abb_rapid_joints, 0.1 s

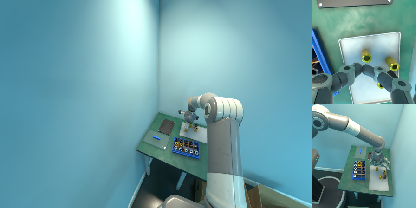R joints -9 46 2 82 -18 58 8, 706 111 900, 5 -1 -100, 98 -20 5, 0, tips 0 -15 173, 30 117 163, 0 5 172, -30 116 164. Torso joints 755. Base. Camera 23 184 1637, 75 25 -62, 32 -95 0
MoveAbsJ [-9.1,45.6,1.6,81.9,-18.1,57.9,7.8], vmax, fine, tool0;
g_MoveTo 0.0;
Set_thumb [0.0,-15.0,172.5];
Set_index [30.3,117.3,162.8];
Set_middle [0.0,5.1,172.1];
Set_ring [-30.3,116.3,164.1];
Set_torso [755.3];
Set_base [0.0,0.0,0.0];

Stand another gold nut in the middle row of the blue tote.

MoveAbsJ [-8.9,47.6,1.8,79.9,-18.3,58.2,6.6], vmax, fine, tool0;
g_MoveTo 7.0;
Set_thumb [0.0,-17.9,175.7];
Set_index [30.3,124.7,156.8];
Set_middle [0.0,12.7,178.0];
Set_ring [-30.3,124.5,157.2];
Set_base [-0.2,0.0,0.0];
